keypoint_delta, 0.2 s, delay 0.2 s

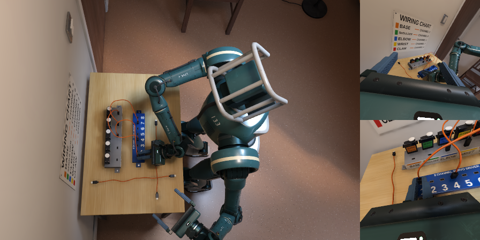R 4 1459 366, -85 53 -4, -4 1 100, 12. L 109 1200 122, -74 12 66, 65 -10 75, 110. Base. Camera 1505, 12 93 35, 99 -13 0

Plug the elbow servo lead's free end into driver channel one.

R499511500500501512501501489 L499500500501500500501501500 B500500500
